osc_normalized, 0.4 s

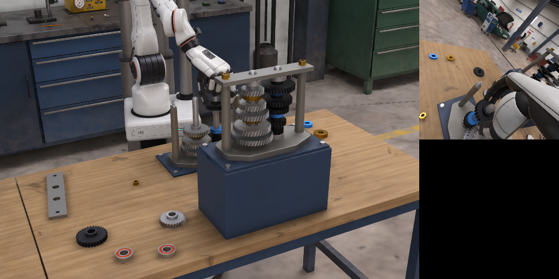R 446 204 1002, 0 0 -100, 62 78 0, 55, tips 22 26 177, 34 102 178, 9 102 178, -14 61 79, -31 59 72. Base. Camera 2159 -73 1676, -90 13 -43, 16 99 -2

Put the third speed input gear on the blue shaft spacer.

[0.000, -0.005, -0.058, 0.000, 0.000, 0.000, 0.42, 0.000, 0.000, 0.000, 0.000, 0.000, 0.000, 0.000, 0.000, 0.000, 0.000, 0.000, 0.000, 0.000, 0.000, 0.000, 0.000, 0.000, 0.000]
